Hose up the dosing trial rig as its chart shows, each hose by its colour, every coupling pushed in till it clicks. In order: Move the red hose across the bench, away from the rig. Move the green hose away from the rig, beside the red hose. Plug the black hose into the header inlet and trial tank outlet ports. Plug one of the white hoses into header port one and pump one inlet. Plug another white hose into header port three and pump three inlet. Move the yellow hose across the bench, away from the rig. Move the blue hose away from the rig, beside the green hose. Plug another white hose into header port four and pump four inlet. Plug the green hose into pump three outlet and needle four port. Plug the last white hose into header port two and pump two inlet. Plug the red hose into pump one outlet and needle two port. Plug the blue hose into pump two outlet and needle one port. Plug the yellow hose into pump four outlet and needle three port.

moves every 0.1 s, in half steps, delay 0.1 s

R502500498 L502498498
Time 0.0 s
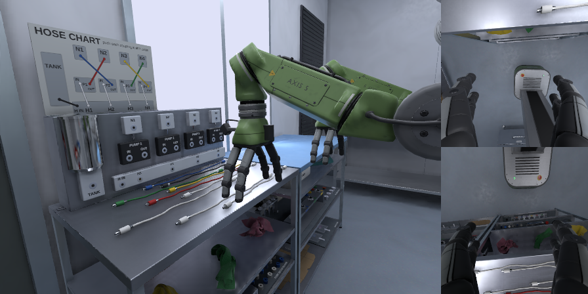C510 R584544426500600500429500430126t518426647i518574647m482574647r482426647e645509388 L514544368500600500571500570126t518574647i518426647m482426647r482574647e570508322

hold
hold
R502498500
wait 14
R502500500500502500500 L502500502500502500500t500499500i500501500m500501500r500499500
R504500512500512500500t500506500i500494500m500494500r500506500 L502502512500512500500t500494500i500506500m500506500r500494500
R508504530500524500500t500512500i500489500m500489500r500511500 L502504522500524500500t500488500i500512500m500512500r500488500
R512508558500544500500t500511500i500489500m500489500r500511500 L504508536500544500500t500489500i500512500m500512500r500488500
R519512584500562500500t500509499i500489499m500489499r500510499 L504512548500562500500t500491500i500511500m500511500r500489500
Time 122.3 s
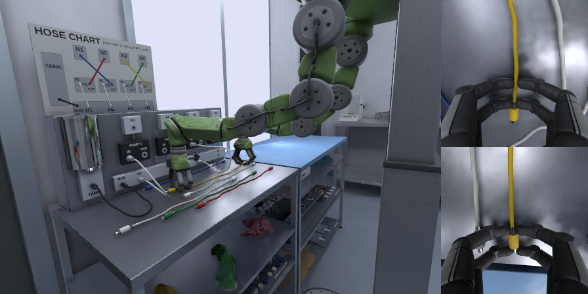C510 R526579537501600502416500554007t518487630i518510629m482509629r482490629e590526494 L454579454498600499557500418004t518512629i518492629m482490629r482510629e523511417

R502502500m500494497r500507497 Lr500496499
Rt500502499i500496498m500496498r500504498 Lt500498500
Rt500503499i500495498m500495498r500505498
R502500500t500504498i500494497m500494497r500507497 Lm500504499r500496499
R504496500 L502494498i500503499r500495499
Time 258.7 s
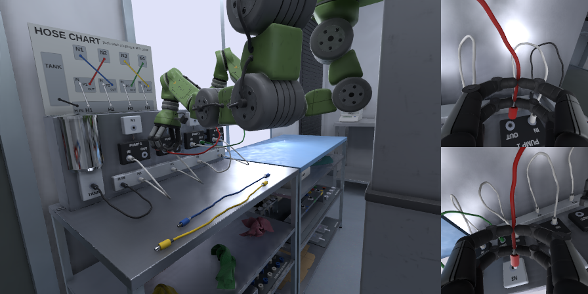C510 R485515484470592526415487449001t518490631i518508631m482509630r482490630e559504439 L445538443481597486439477424000t519512630i518496631m482491631r482509631e497500389

R496496508 L460532530492500494500t500493496r500489494
R500496502 L472522516
L484514506
L492508502t500496498i500507496m500507497r500493497
hold
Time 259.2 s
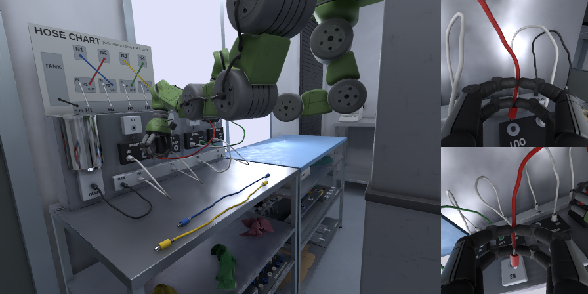C510 R483515487469591526415486449001t518490631i518508631m482509630r482490630e557504441 L435545451486597478437474427000t519513631i518496631m482491631r482509631e487496401

Lr500492496
Lm500508496
hold
hold
L496498504502496504500
L488494512506492510500
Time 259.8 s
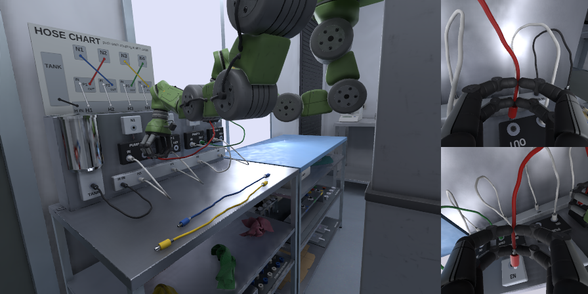C510 R483515487469591526415486449001t518490631i518508631m482509630r482490630e557504441 L435545451486597478438474426001t519513631i518496632m482491632r482510632e487497401

L484494514508492510500
L484496512
L488498510
L494498506
L496498502
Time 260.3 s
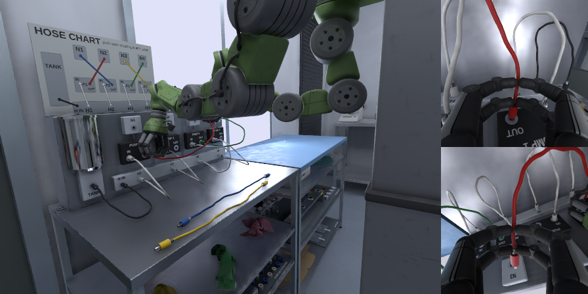C510 R483515487469591526415486449001t518490631i518508631m482509630r482490630e557504441 L431545455482597481442474422001t519513631i518496632m482492632r482510632e485496403

L498498500
hold
hold
L498500502
L494500506
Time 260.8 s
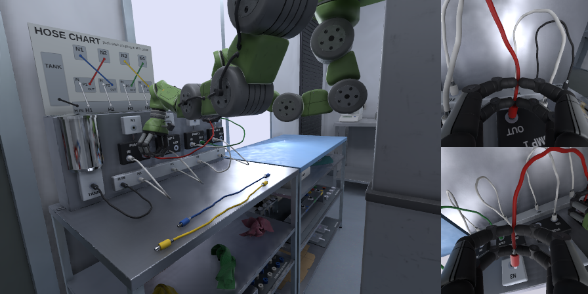C510 R483515487469591526415486449001t518490631i518508631m482509630r482490630e557504441 L430545455482597481442474422001t519513631i518496632m482491632r482510632e485496404

L490498510
L488496510
Lt500495497i500508495m500508495r500491495
L494498504t500494497i500509495m500509495
Li500510494m500510494r500490494
